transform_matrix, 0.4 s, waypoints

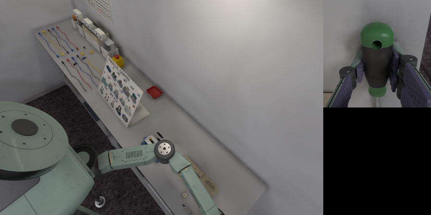R 437 -566 21, 0 1 -100, -99 11 0, 30. Base. Camera 232 -424 1094, 45 39 -81, 68 -73 3
matrix: -0.114 -0.994 0.002 0.437 -0.993 0.114 0.012 -0.566 -0.012 0.000 -1.000 0.021; gripper: 0.030
base: 0.000 0.000 0.000

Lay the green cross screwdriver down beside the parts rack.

matrix: -0.114 -0.994 0.000 0.438 -0.994 0.114 0.001 -0.566 -0.001 0.000 -1.000 0.020; gripper: 0.052
